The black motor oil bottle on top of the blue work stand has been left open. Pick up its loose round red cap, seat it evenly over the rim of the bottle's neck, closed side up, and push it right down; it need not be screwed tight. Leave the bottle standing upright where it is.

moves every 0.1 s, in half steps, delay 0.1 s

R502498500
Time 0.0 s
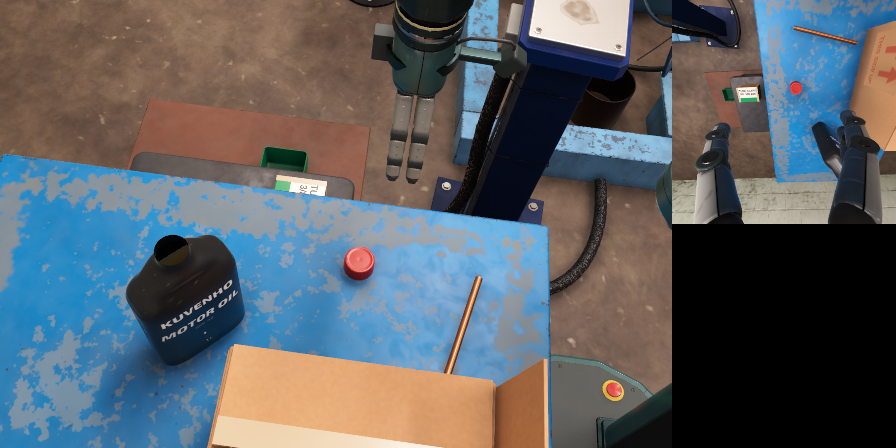C560 R522641358500600500487500401106t500437622i510562623m490562623e580584349

R502500500
Re500494500
Re500486502
R504500501e500478502
Re498472502
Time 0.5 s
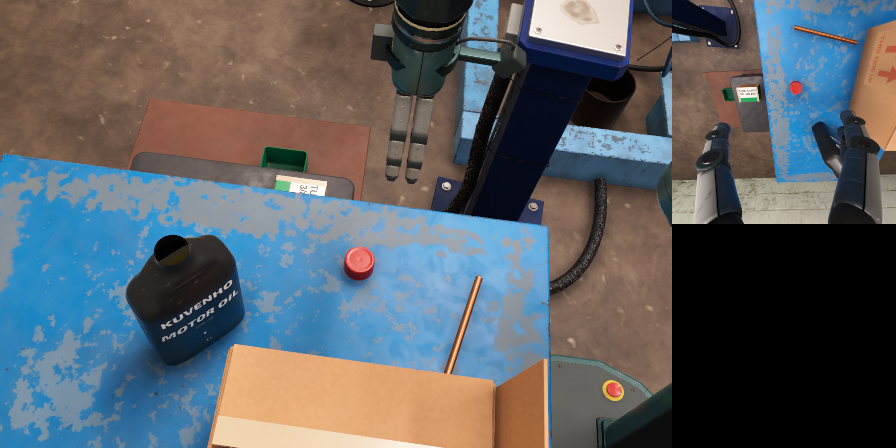C560 R522641358500600500487500401106t500437622i510562623m490562623e579583349

Re498468502
Re495466503
Re493464503
Re491462503
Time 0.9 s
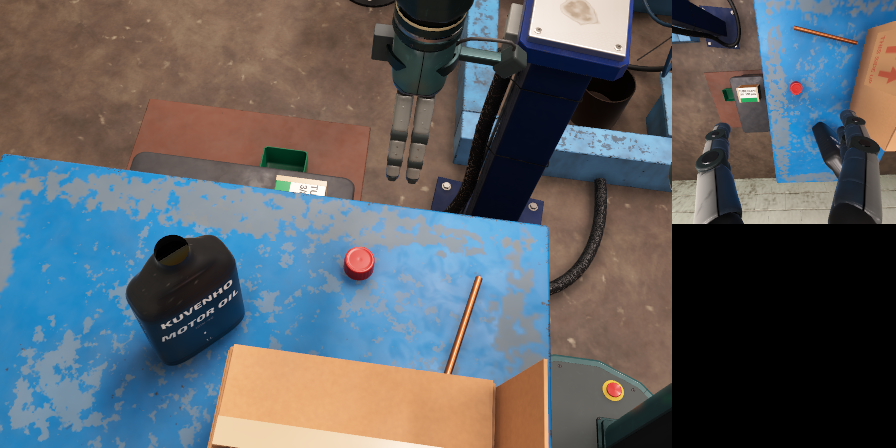C560 R523641358500600500487500401106t500437622i510562623m490562623e579576349

Re491462503
Re491464503
Re490468502
R502498500e490472502
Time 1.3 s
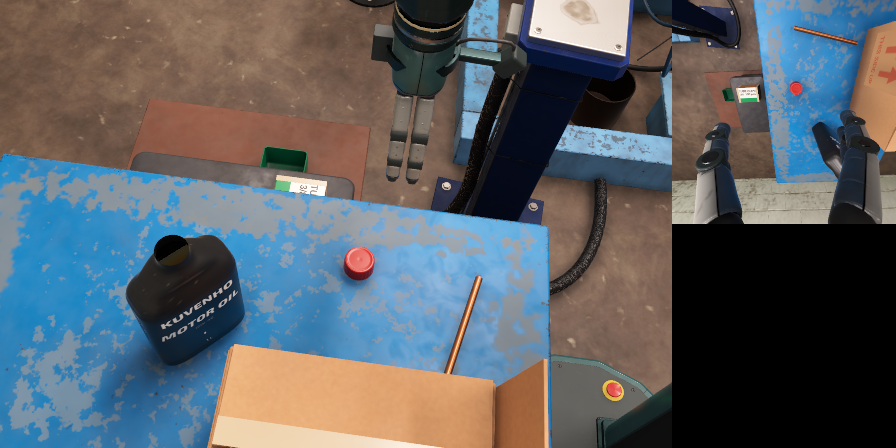C560 R522641358500600500487500401106t500437622i510562623m490562623e577568350

Re491476503
Re493480503
hold
Re498490500
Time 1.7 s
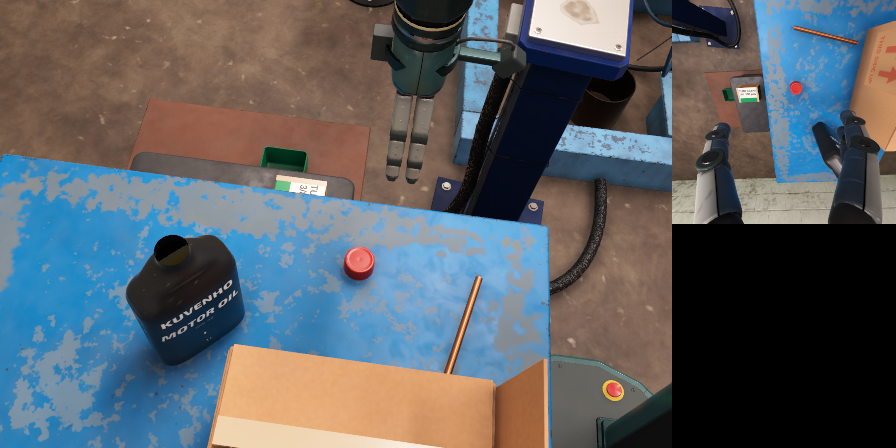C560 R522641358500600500487500401106t500437622i510562623m490562623e575563350

hold
hold
hold
R502496500
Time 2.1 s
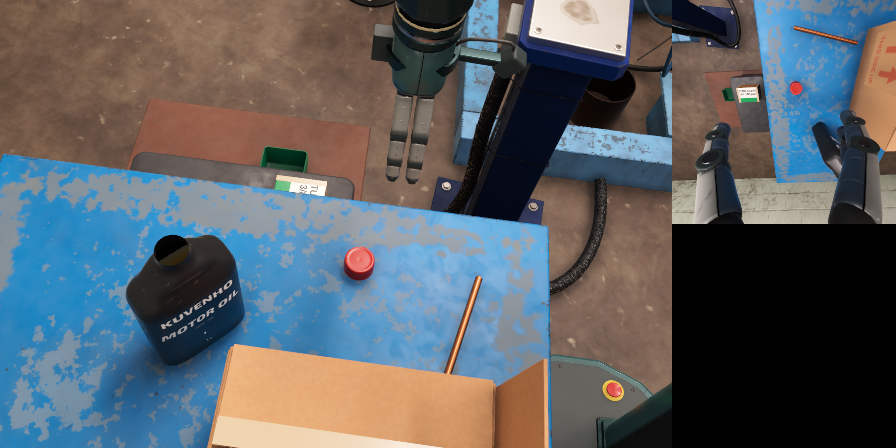C560 R522641358500600500487500401106t500437622i510562623m490562623e575562350

hold
hold
Re497496491
Re495494483
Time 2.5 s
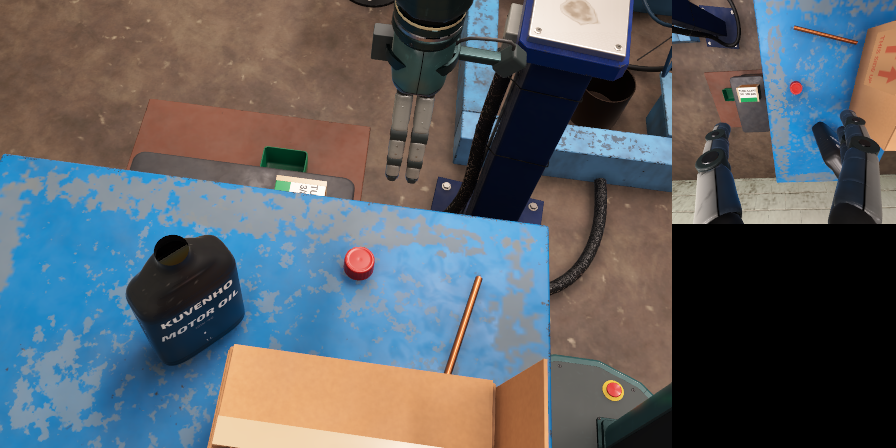C560 R522641359500600500487500401106t500437622i510562623m490562623e575562350

Re493494479
Re493496479
Re493496479
Re493498479
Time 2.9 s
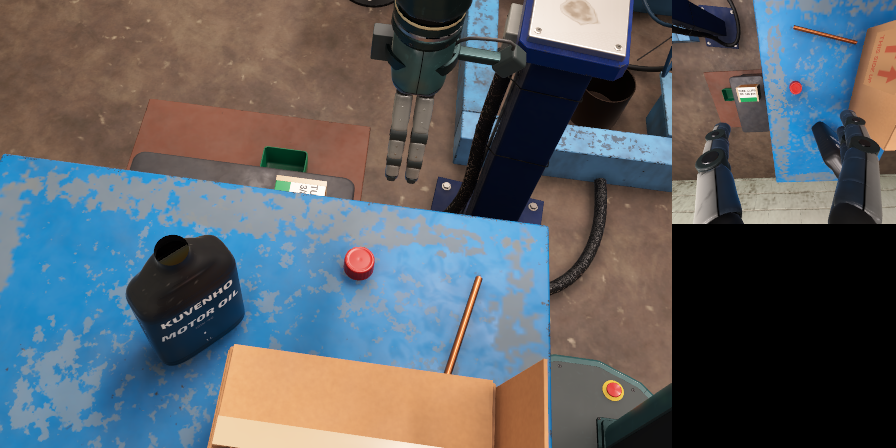C560 R522641358500600500487500401106t500437622i510562623m490562623e574561347

Re491498478
R499508496502500502500t500508500i500492500m500492500
R491522491503502509500t500512500i500488500m500488500
R486542486503504517500t500511500i500489500m500489500
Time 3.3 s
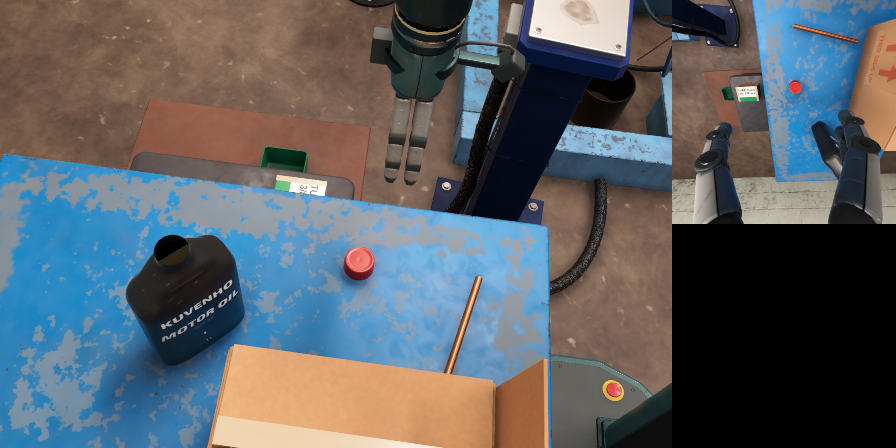C560 R522642358499600501487500401102t500441623i510558624m490558624e572560343

R485562481505504523500t500509499i500490499m500490499
R487572482504504529500t500507499i500490499m500490499
R490572484505504531500t500506500i500496500m500496500
R494572489505506533500t500506500i500495500m500495500
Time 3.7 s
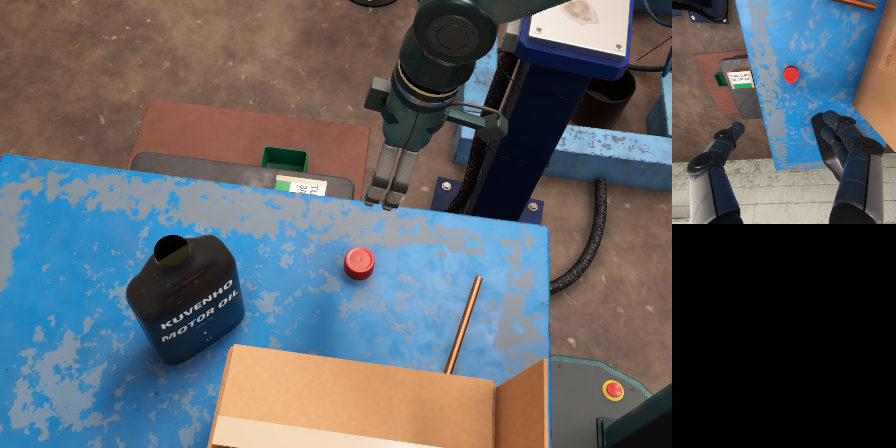C560 R518656354481598504484501401077t500453622i510544623m490544623e570561341

R497574491505506535500t500499501i500496500m500496500
R501576496507506533500t500511501i500486500m500486500
R501578496507506533500t500502500i500499500m500499500
R500578490505506531500t500505499i500497500m500497500
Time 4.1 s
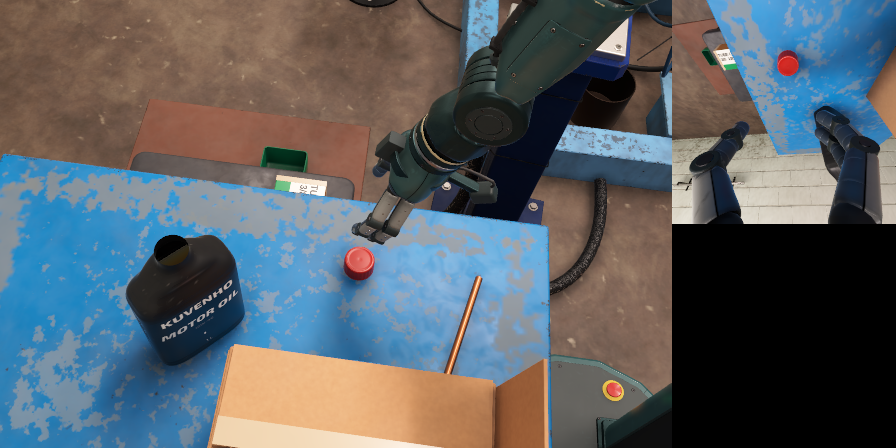C560 R516672352459591510479501402063t500459623i510536623m490536623e562566343

R500576488504504525500t500498499i500505500m500505500
R502566490503502517500
R501550494
R503530496
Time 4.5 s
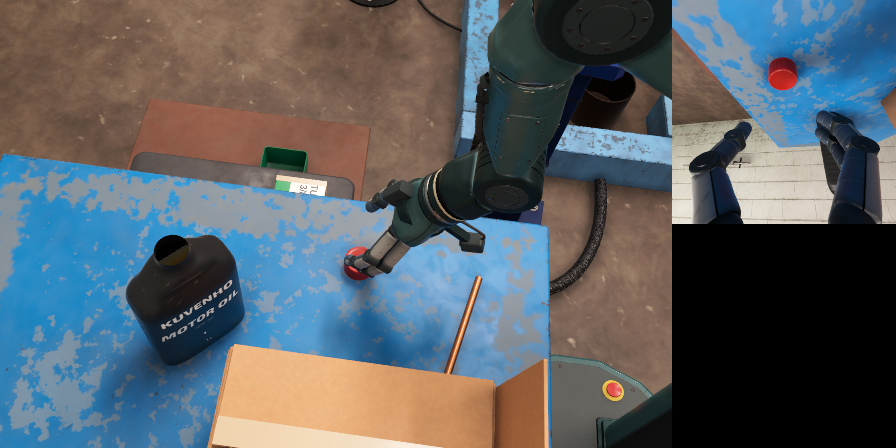C560 R515687350446583513477500403066t500459622i510540623m490540623e548581343

hold
R504502501
hold
hold
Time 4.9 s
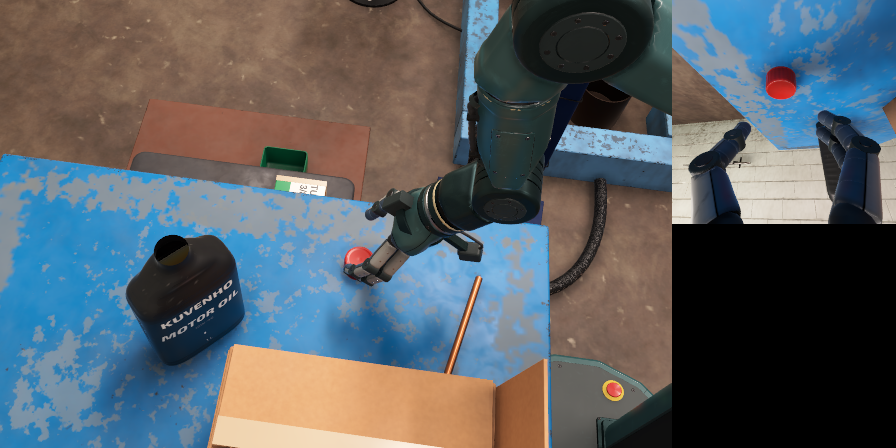C560 R515690349446583513477500403068t500458622i510540623m490540623e545585342

hold
hold
R504498503
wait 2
R502498502
hold
R502502500t500505500i500496500m500496500
R504522501t500506500i500495500m500495500
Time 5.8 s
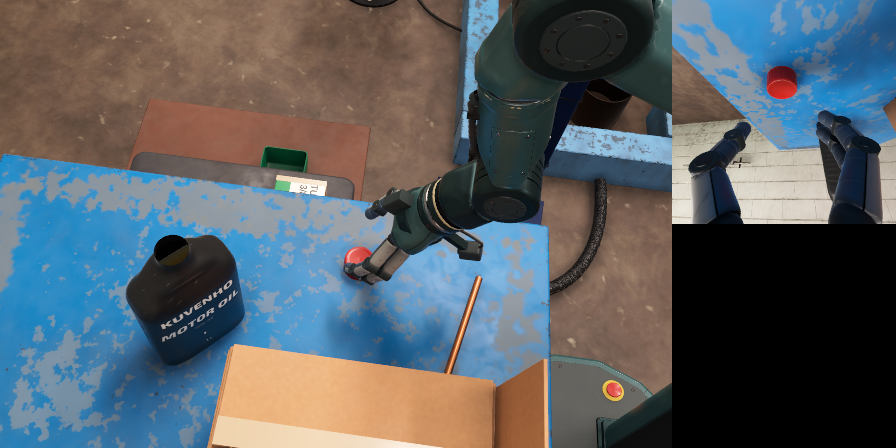C560 R515690350446583513477500403067t500459622i510540623m490540623e545585342

R502542502
R501552504i500496500m500496500
R501550506
R503538505t500502500
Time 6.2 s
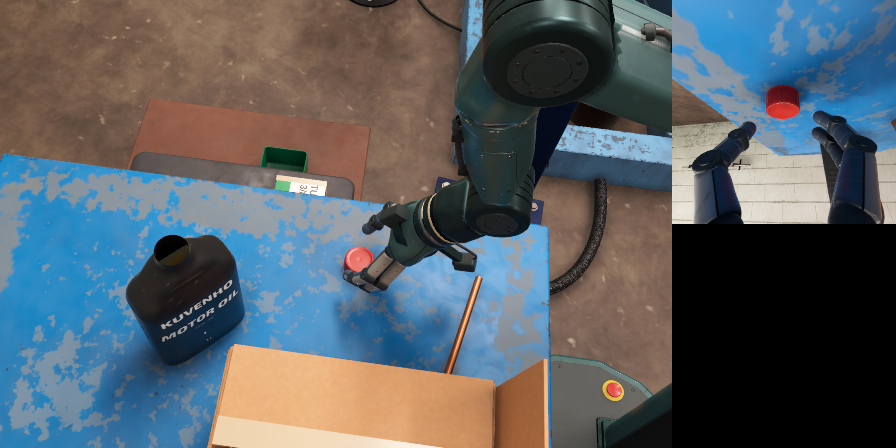C560 R515699350446583513477500403057t500464622i510535623m490535623e541593343

R504526501t500508499i500494499m500494499
R504512499t500501500i500499500m500499500
Ri500501500m500501500
hold
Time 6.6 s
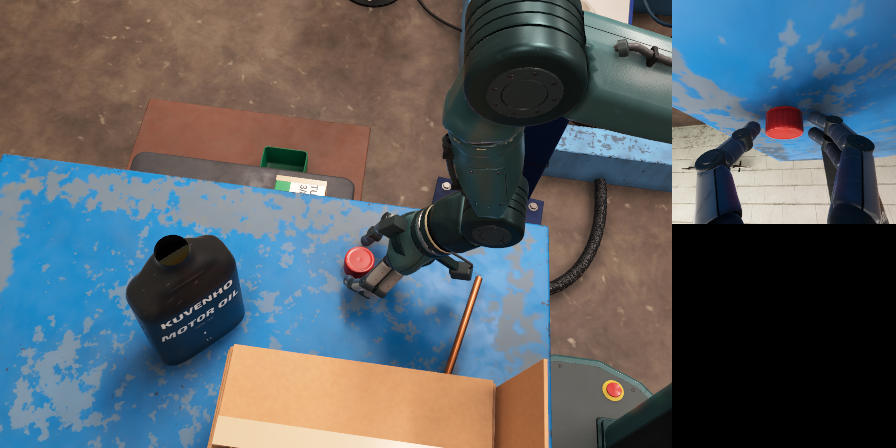C560 R515704350446583513477500403050t500468622i510532623m490532623e539600343

R502500502t500498500
hold
Rt500504500i500496500m500496500
Rt500505500i500495500m500495500
Rt500505500m500495500
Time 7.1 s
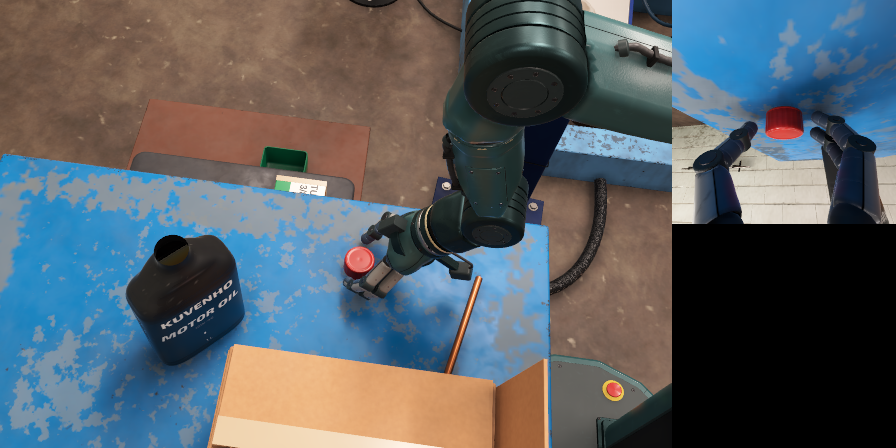C560 R515704350446583513477500403053t500466622i510534623m490533623e539600344

Rt500505500i500495500m500495500
Rt500505500i500495500m500495500
Rt500505500i500495500m500495500
Rt500505500i500495500m500495500
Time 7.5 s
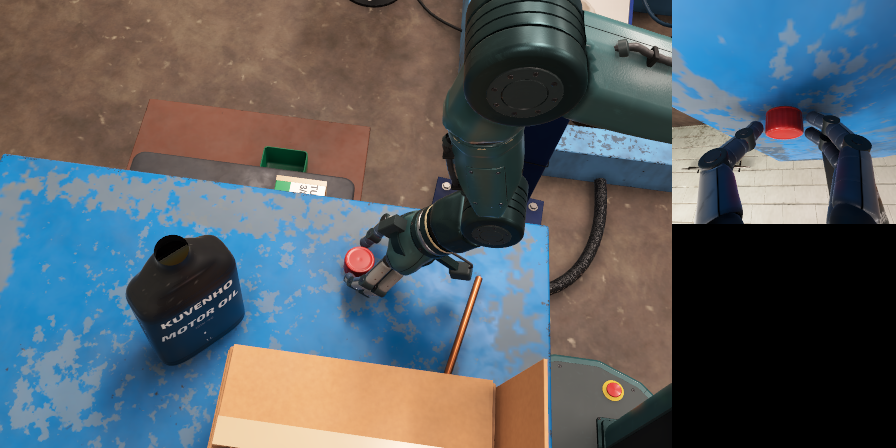C560 R515704350446583513477500403041t500472622i510529623m490527623e539600344

Rt500505500i500495500m500495500
R502496500t500501500i500495500m500499500
R502482500i500495500
R502466500t500508498i500496499m500494499
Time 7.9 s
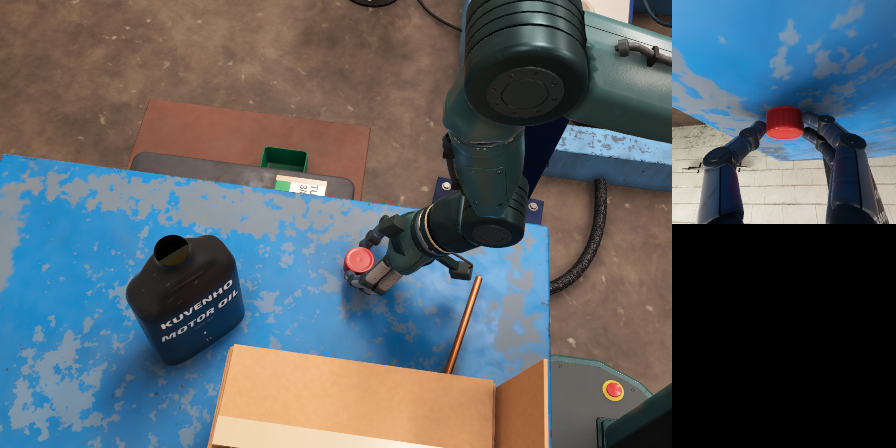C560 R515704350446583513477500403035t500475623i510524623m490525624e539600344

R496444497t500522492i500487496m500484495
R491426495t500533484i500478491m500475491
R489426494t500534482i500474490m500472489
R490440496i500474490
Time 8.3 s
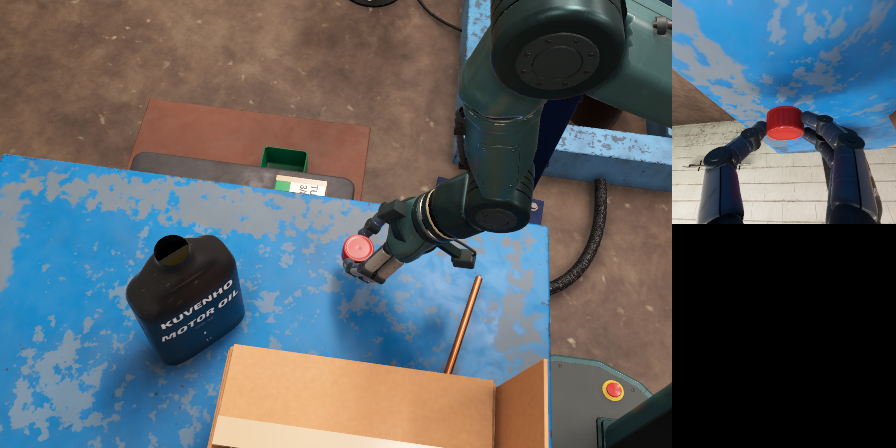C560 R514691349446583513477500403031t500478622i510523623m490524623e545584342

R494466499t500532483
Rm500471489
hold
hold
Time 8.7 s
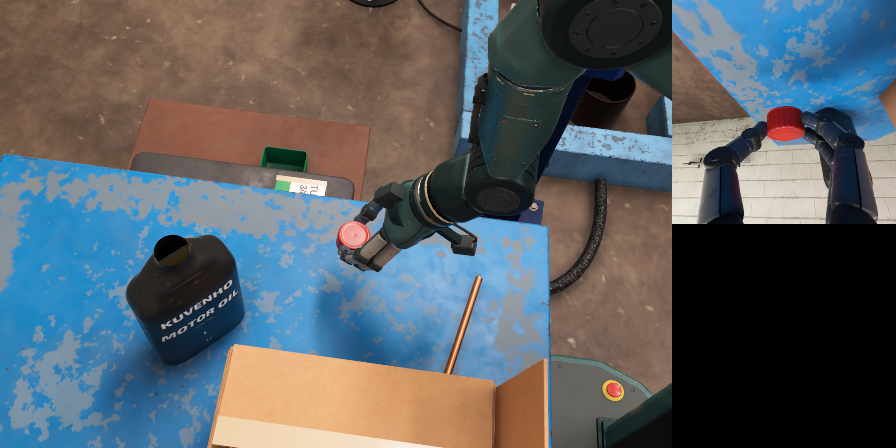C560 R512685349446583513477500403031t500478621i510523623m490524623e548580341

R491482495500498502500
R478464488499496504500
R462448482499494506500
R453440478501494508500
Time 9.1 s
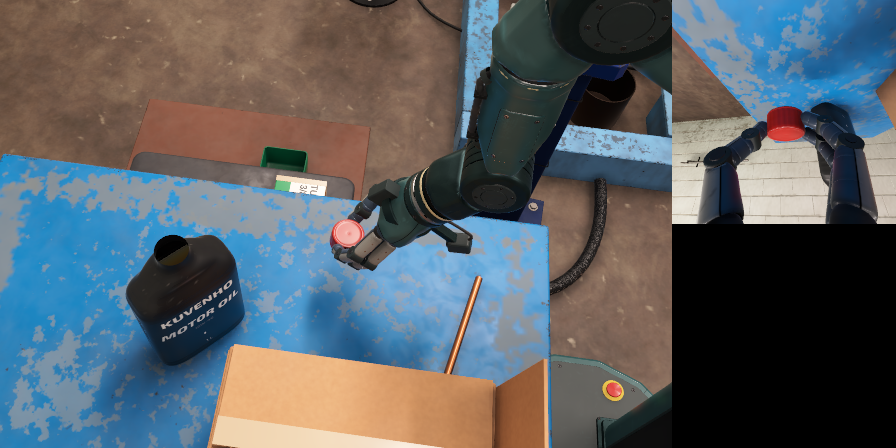C560 R510681348445582512478500402030t500478621i510523623m490524623e550578340

R443428475500492512500
R439420474500488514500
R436420472502488514500
R436422472502488514500
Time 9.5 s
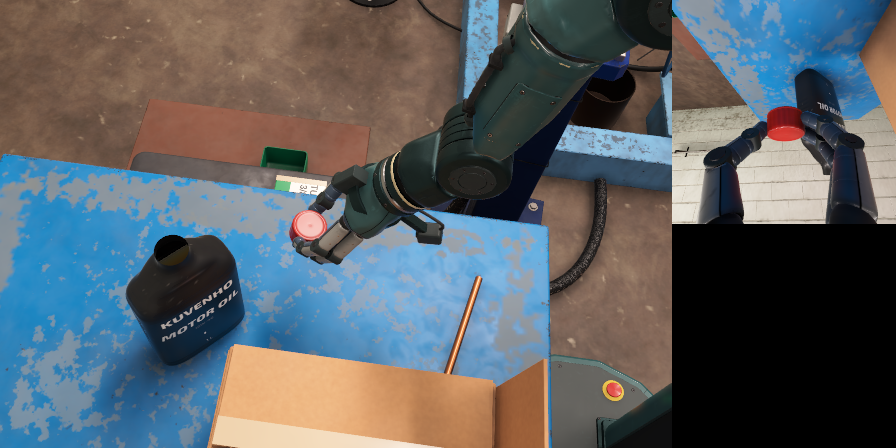C560 R498667342438578509484499401030t500478621i510523623m490524623e556570336

R436424470502488514500
R436428472500488514500
R433434473500490512500
R433444475500492510500
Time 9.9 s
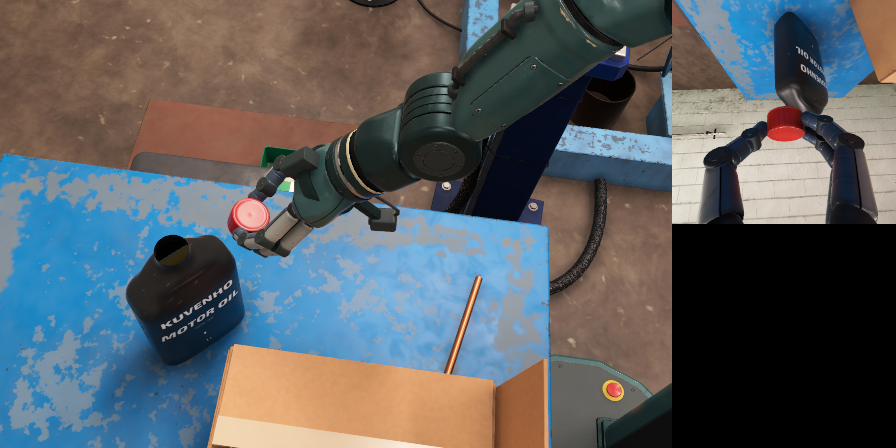C560 R483651335430571504493499400030t500479621i510523623m490524623e560566333

R439466474501494508500
R449488478
R468504485
R483512489
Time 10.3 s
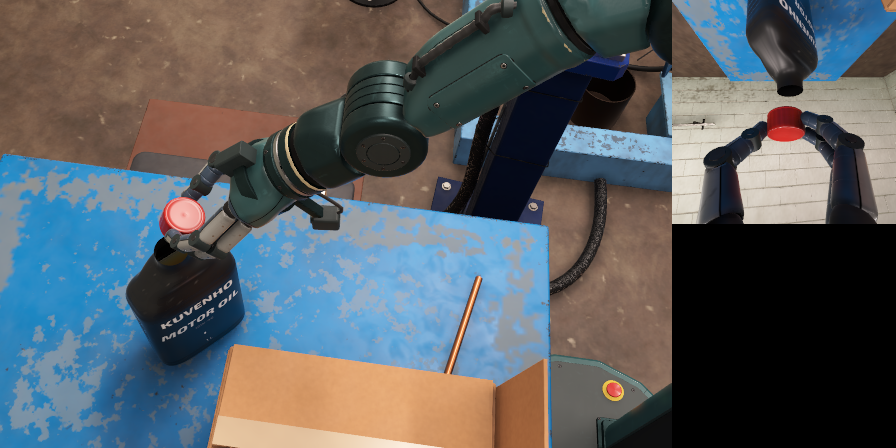C560 R469643330426568501498499400030t500479621i510523623m490524623e556568330

R496510497500500502500
hold
hold
hold
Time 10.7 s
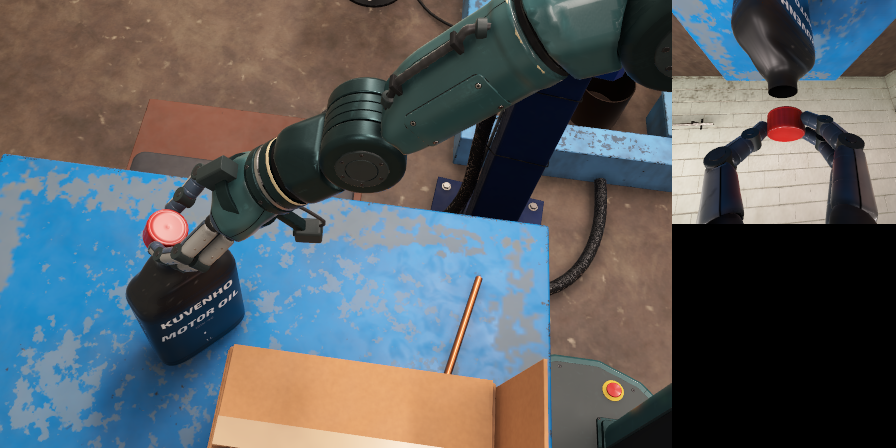C560 R467645328426567501498499400030t500479621i510523623m490524623e554570328

R506506501501500496500
R508514501501500492500
R506514503
R503510505
